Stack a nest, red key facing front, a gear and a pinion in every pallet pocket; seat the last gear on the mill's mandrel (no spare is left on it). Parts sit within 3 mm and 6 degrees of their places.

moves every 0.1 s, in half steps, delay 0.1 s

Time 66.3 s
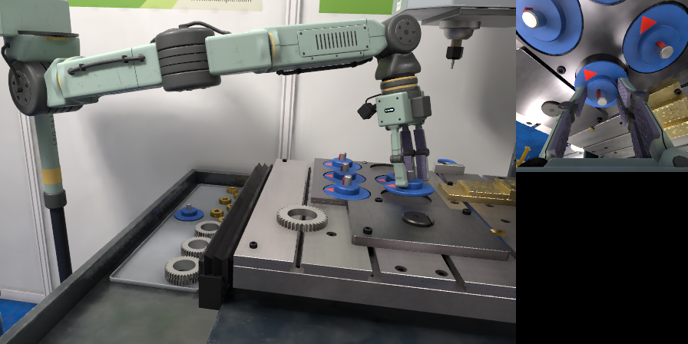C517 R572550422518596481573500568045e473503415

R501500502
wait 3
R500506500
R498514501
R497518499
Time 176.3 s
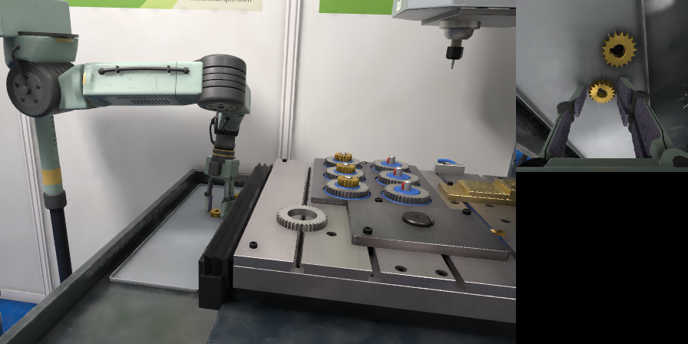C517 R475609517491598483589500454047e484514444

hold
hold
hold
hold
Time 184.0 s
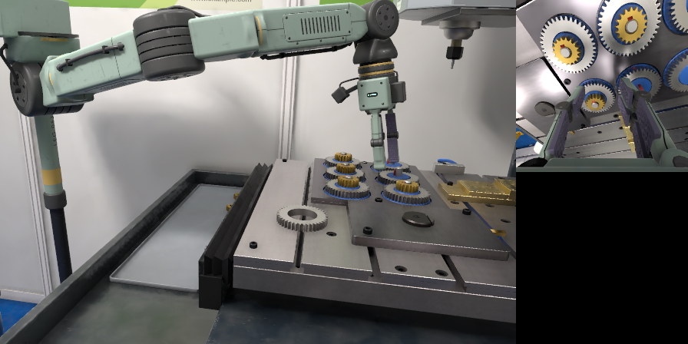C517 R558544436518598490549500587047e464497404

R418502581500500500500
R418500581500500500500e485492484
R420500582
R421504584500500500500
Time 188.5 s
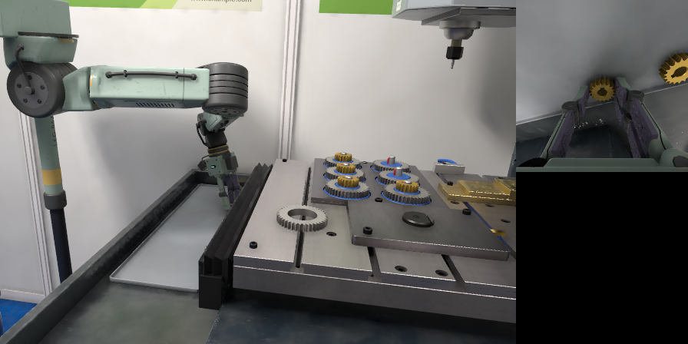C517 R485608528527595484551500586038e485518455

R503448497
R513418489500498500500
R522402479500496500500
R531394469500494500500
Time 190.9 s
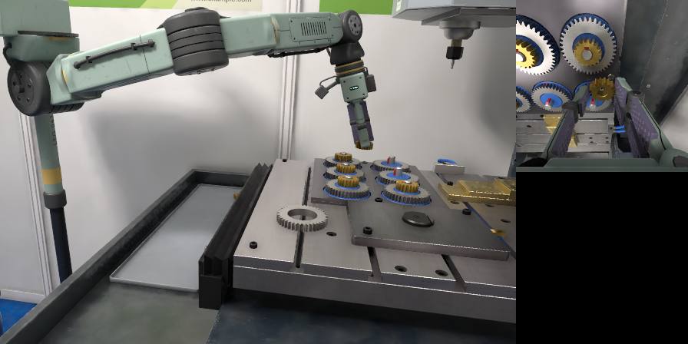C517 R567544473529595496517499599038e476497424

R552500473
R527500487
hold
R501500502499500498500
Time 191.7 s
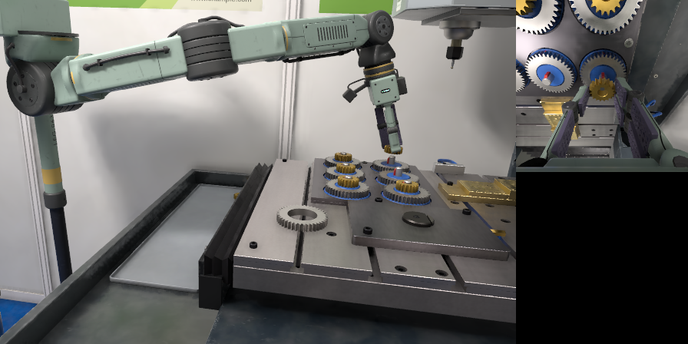C517 R578544467531595496515500599038e479500431

R501522502
R501522502
R500522500502500499500
R500518500
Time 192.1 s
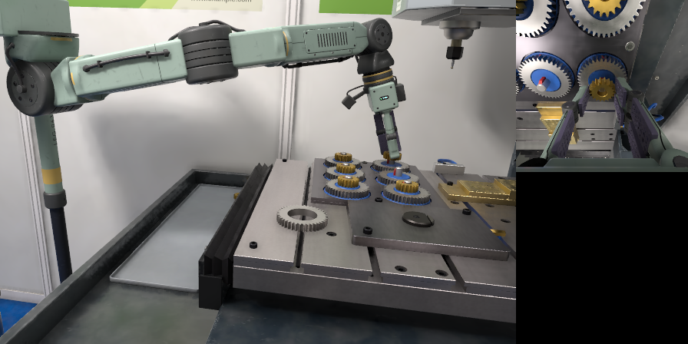C517 R578549467531595496515500599038e479501430

R500510500
hold
hold
R500502500500500500514
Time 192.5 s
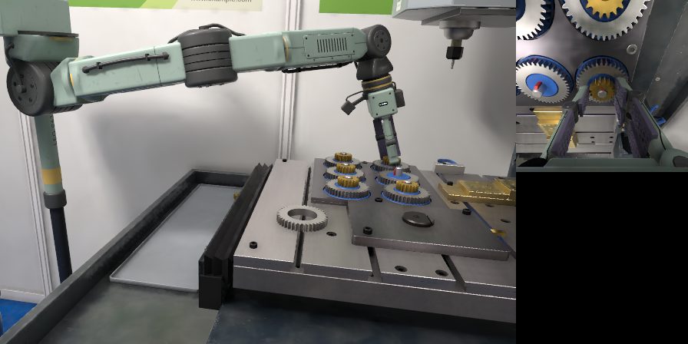C517 R578551467531595496515499599038e479503429

hold
hold
hold
hold
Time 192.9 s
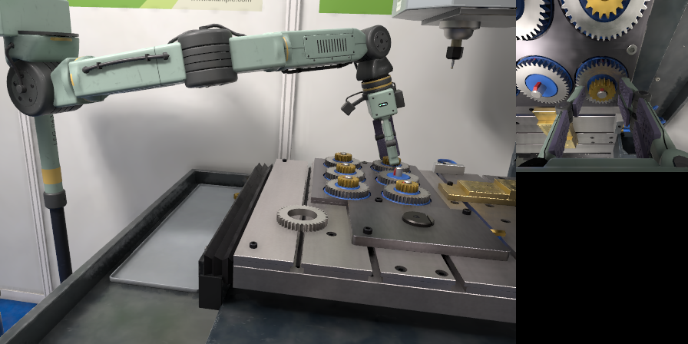C517 R578551467531595496515499599052e479503429

hold
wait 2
R495478504
R487458511
R462458534501500502500
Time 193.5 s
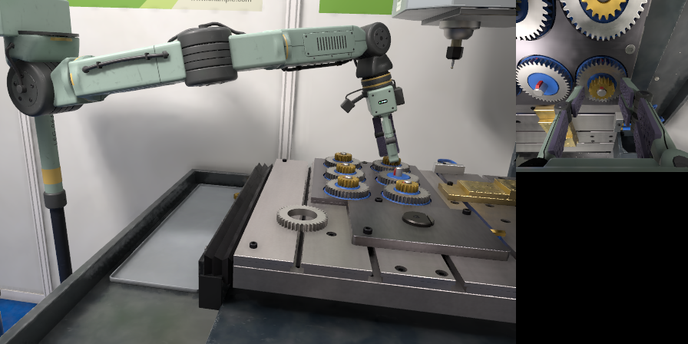C517 R578548468531595496515499599052e479502429

R434476556500500506495
R418492570502502510500
R411498575502502512500
R409500576503502514500e497496497
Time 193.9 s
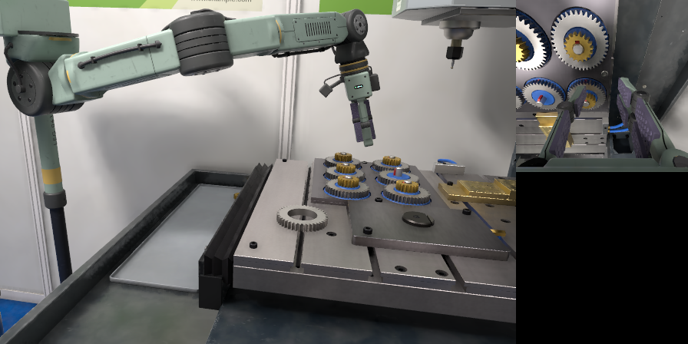C517 R564544480527596497516499599047e477497427

R411500575504502516500
R413502574504502516500
R412504577504502516500
R414508576504504516500
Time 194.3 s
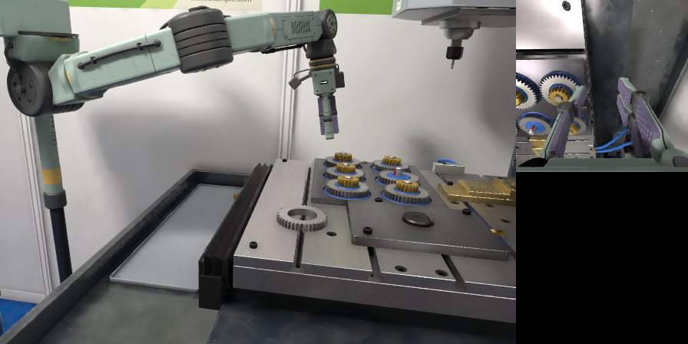C517 R545544495518598499518498598047e476496427

R414512576504504516500
R414516578504502516500
R414520578504502516500
R418528577501502514500
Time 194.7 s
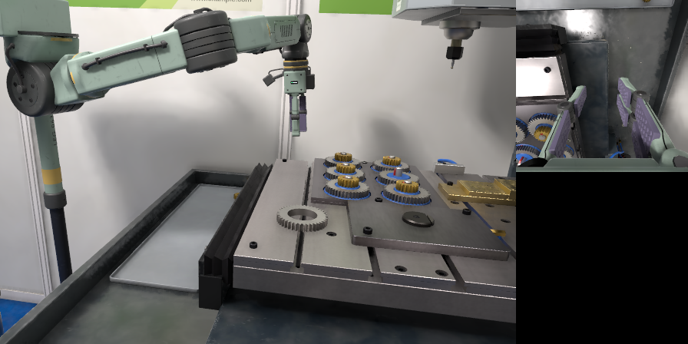C517 R527546511508600501520498598047e478496432

R422538575501502514500
R428548573504502516500
R430556574504502516500
R439566569503502514500
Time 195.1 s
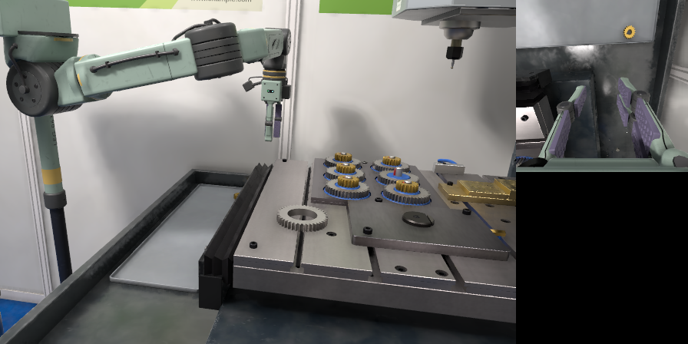C517 R510555527497600502522499598047e481500440

R446578566503504514500
R457588560503504514500
R465592554503502514500
R466598552503502514500
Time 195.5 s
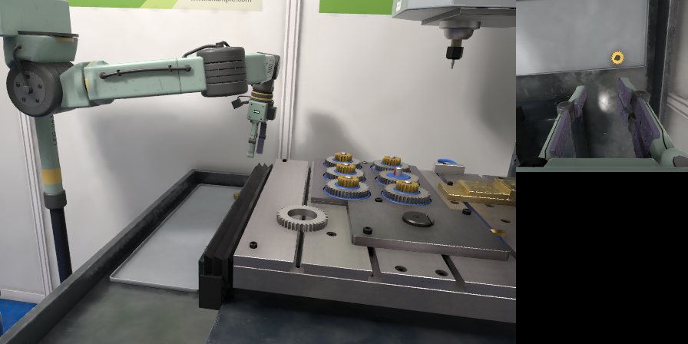C517 R498575542486599504524500597047e484512452

R469596548505502513500
R471598546504502511500
R478590537503502507500
R484576525501502504500
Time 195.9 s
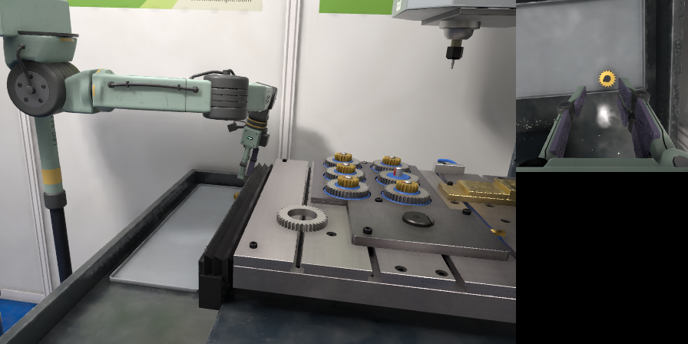C517 R493592550478597506525500597047e485522458

R491556514
R496528506
R500510500500500500500
R502500499
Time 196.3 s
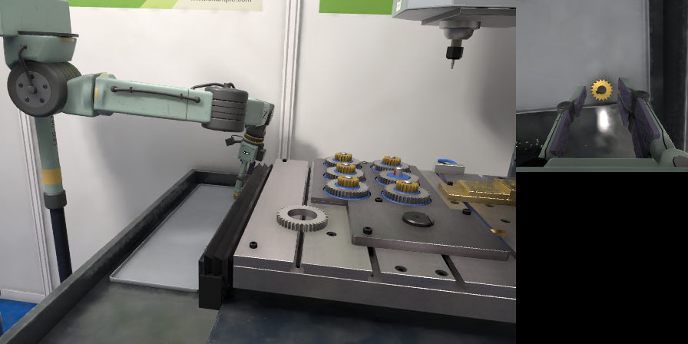C517 R491602553477597506526500597047e484529462

hold
R500502500
R502514499500504500500
R502528499500506500500
R502530499
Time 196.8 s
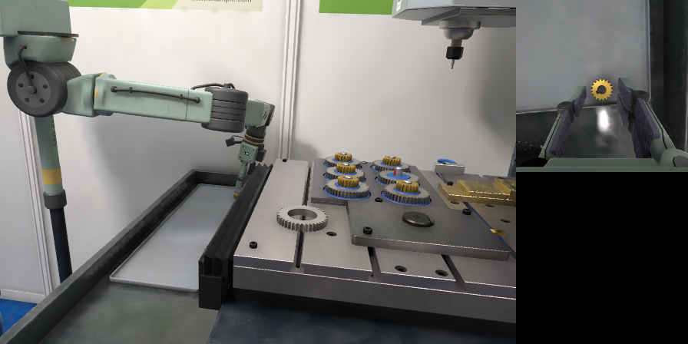C517 R491603553477597506527500596047e484530462

R500520500
R500512500
hold
R500504500
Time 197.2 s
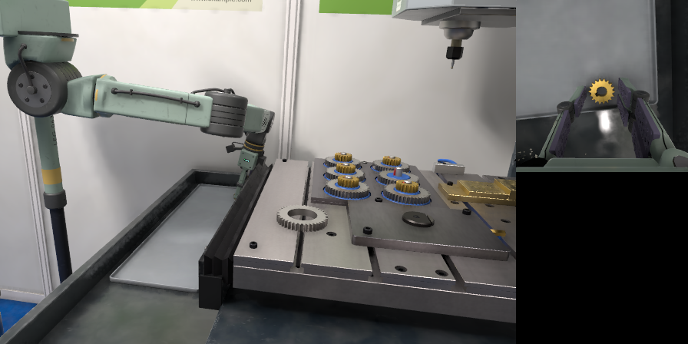C517 R491608553477597507529500596047e484532463

R500502500500500500479
hold
hold
hold
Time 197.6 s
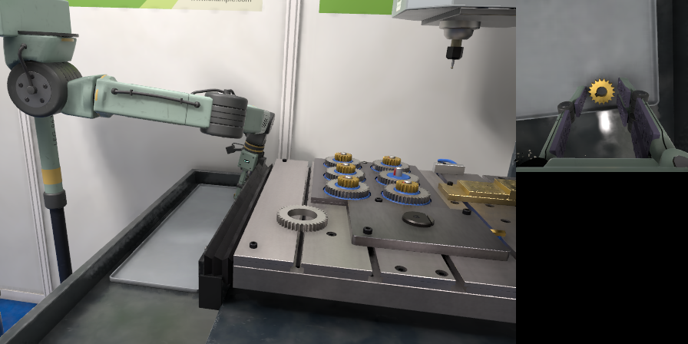C517 R491609553477597507529500596040e484532463

hold
hold
hold
hold
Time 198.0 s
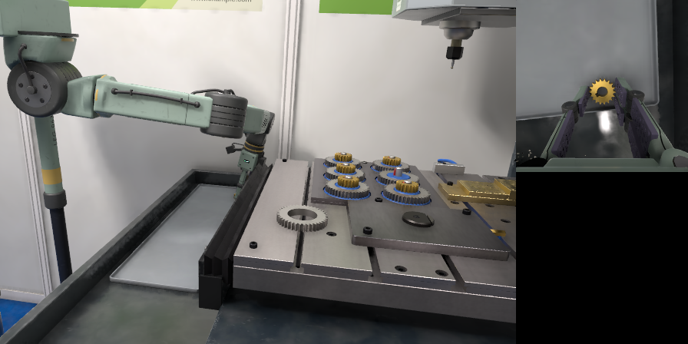C517 R491609553477597507529500596038e484532463

R500476500
R500448496500502500500
R508420482500508500500
R515404466501516502500
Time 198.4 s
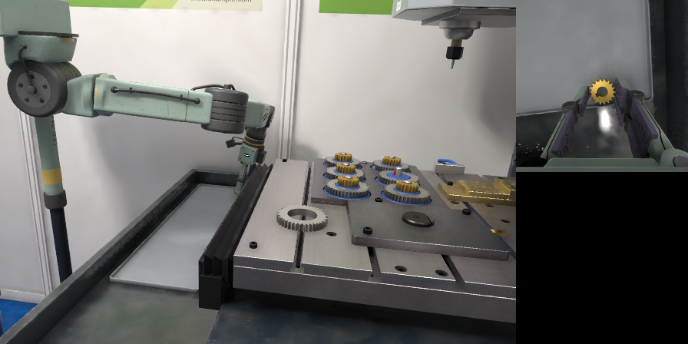C517 R492600551477597507531500595038e484528460

R522398453501526502500
R524402446500536500500
R527404442500542500500
R528408440499542503500
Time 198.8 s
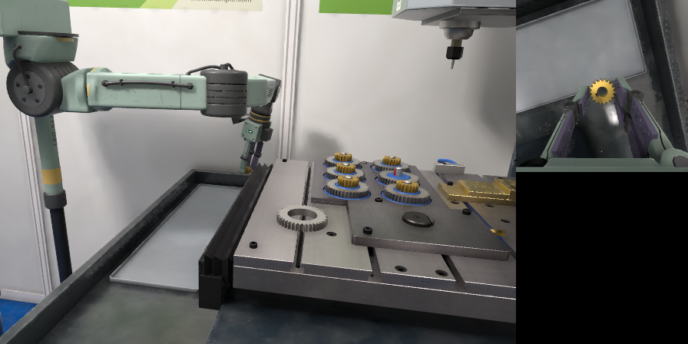C517 R496581542480597512549499587038e484519449

R530410435499544503500
R533416431500544500500
R542424426500544500500
R550434423499544503500
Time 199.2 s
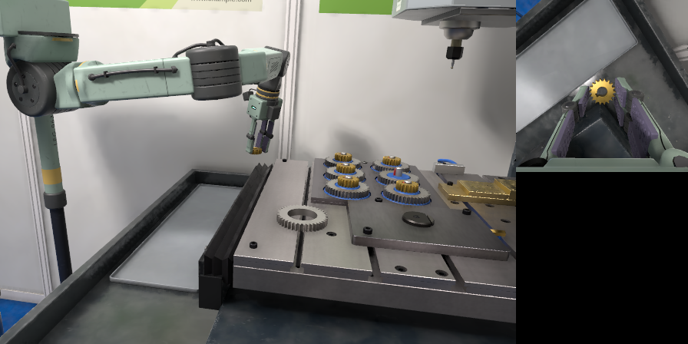C517 R503562528485597518575499567038e481508434

R556444418499544503500
R561452419500542500500
R567460414500544500500
R566470415500544500500
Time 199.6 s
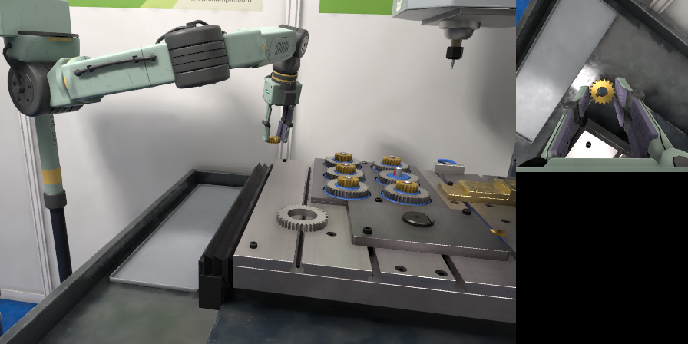C517 R516551511490597523592500539038e476502421

R569476413499544498500
R572480414499544498500
R574486414498544501500
R576490413498544501500
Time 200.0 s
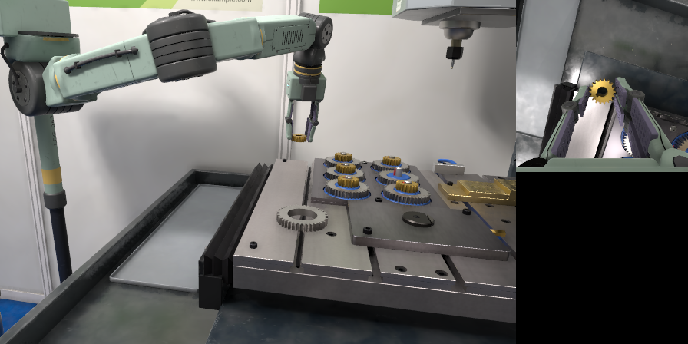C517 R531546492498597525600500507038e471499413

R576494413500544500500
R576496415499544498500
R578500414499544498500
R576500415499544498500
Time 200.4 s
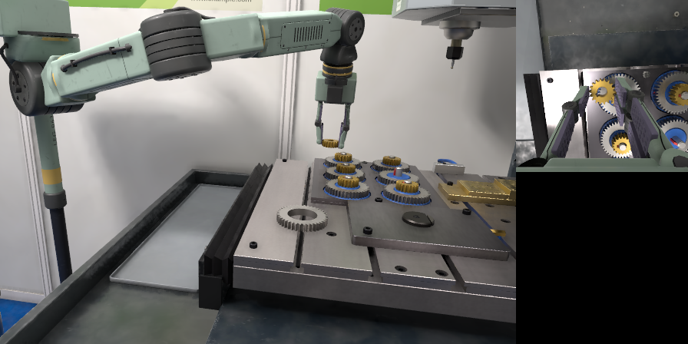C517 R547545474505597524597501475038e469498410

R576500415499544498500
R578500414497542499500
R575500417500536500500
R571502423499528498500
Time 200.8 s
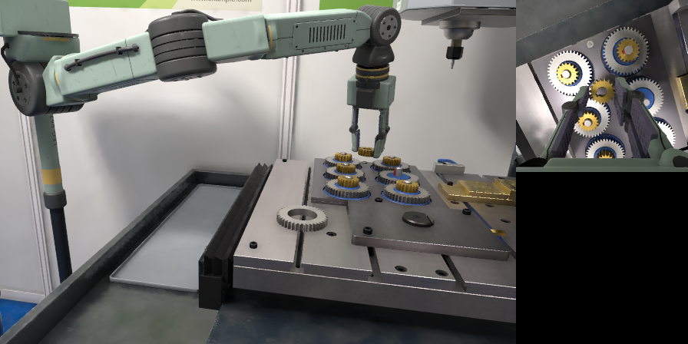C517 R564545456512597521584501446038e471499413

R556500440499516498500
R542500458497508499500
R522500479
hold
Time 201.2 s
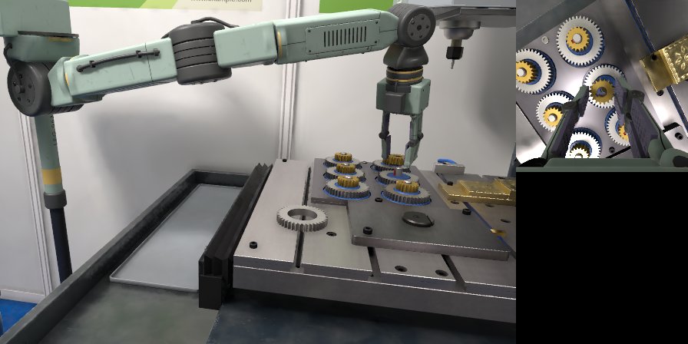C517 R575545444514597519578501437038e477501424

hold
hold
R501510502
R499518503
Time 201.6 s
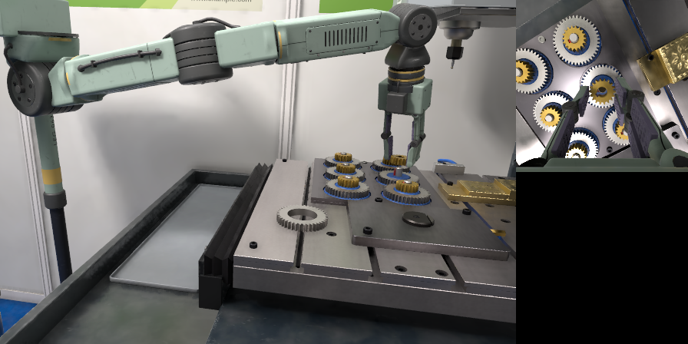C517 R575545444515597519578500437038e477501425

R498524501
R500520500
R501520502
R501518502
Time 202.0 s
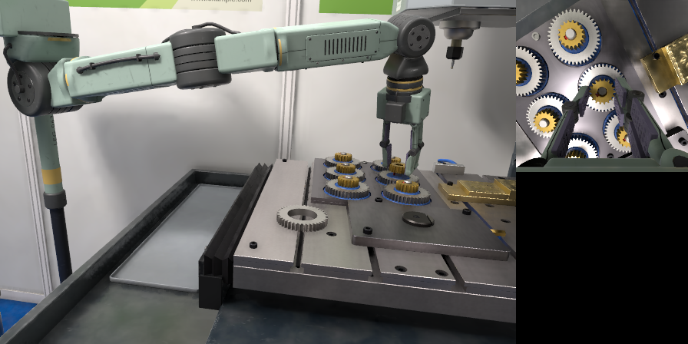C517 R575549444515597519578500437038e477503423

R500512500
hold
hold
R500502500500500500514
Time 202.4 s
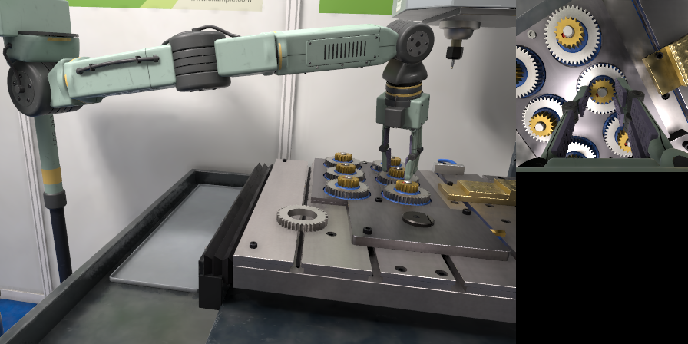C517 R575551444515597519578500437038e477504422

hold
hold
hold
hold
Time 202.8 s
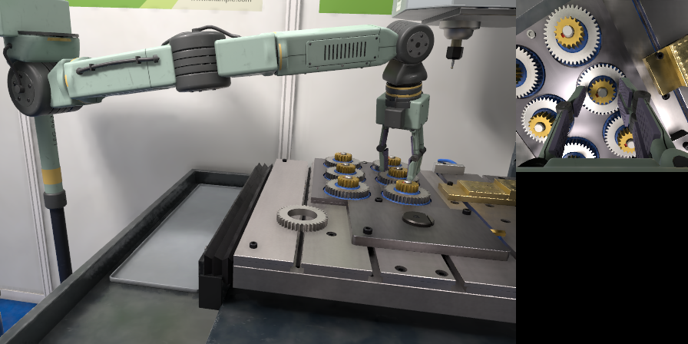C517 R575552444515597519578500437051e477504422

hold
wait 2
R497478499
R491460493500498500500
R468464472495488498500
